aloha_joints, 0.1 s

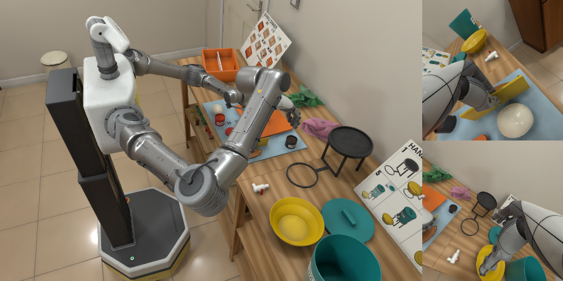R joints 76 89 -42 107 -93 85 -141, 553 -332 1241, 0 0 -100, 100 0 0, 104, tips 9 -10 133, 25 112 135, 7 113 135, -11 113 131. L joints 58 21 -54 99 69 -70 -12, 582 -107 914, 0 0 -100, -4 100 0, 0, tips 17 -42 134, 18 -58 136, 7 -47 74, -11 -44 66. Torso joints 735. Base. Camera 144 -972 1919, 20 66 -72, 96 -28 0
[1.004, 0.373, -0.945, 1.727, 1.207, -1.217, -0.205, 0.00, 0.017, -0.042, 0.134, 0.018, -0.058, 0.136, 0.007, -0.047, 0.074, -0.011, -0.044, 0.066, 1.322, 1.550, -0.737, 1.872, -1.622, 1.476, -2.461, 1.00, 0.009, -0.010, 0.133, 0.025, 0.112, 0.135, 0.007, 0.113, 0.135, -0.011, 0.113, 0.131, 0.735, 0.000, 0.000, 0.000]

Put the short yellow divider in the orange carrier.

[1.042, 0.386, -0.918, 1.755, 1.238, -1.253, -0.174, 0.00, 0.018, -0.055, 0.129, 0.020, -0.044, 0.131, 0.007, -0.047, 0.071, -0.011, -0.045, 0.063, 1.321, 1.551, -0.737, 1.873, -1.622, 1.476, -2.461, 1.00, 0.009, -0.010, 0.133, 0.025, 0.112, 0.135, 0.007, 0.113, 0.135, -0.011, 0.113, 0.131, 0.735, 0.000, 0.000, 0.000]
